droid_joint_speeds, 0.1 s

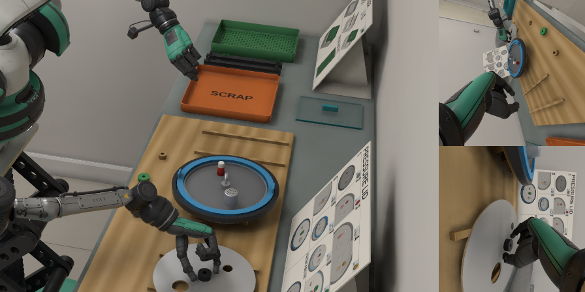R joints 85 58 -97 103 27 -49 22, 608 -272 39, 40 -51 -77, 79 61 1, 24, tips 15 19 124, 15 74 125, 7 44 74, -10 40 66, -22 39 59. L joints 40 107 -31 127 119 -35 -74, 461 301 215, 63 13 -77, -19 98 0, 7, tips 15 -31 124, 15 -63 125, 7 -43 74, -10 -40 66, -21 -39 59. Torso joints 254. Base. Camera 781 -1453 1149, -11 83 -55, 98 17 6

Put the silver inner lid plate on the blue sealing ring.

[0.00, 0.00, 0.00, 0.00, 0.00, 0.00, 0.00, 0.80, -0.002, 0.044, 0.000, 0.004, -0.046, 0.001, 0.000, 0.000, 0.000, 0.000, 0.000, 0.000, 0.000, 0.000, 0.000, 0.00, 0.00, 0.00, 0.00, 0.00, 0.00, 0.00, 0.92, 0.000, 0.000, 0.000, 0.000, 0.000, 0.000, 0.000, 0.000, 0.000, 0.000, 0.000, 0.000, 0.000, 0.000, 0.000, 0.000, 0.000, 0.000, 0.00]
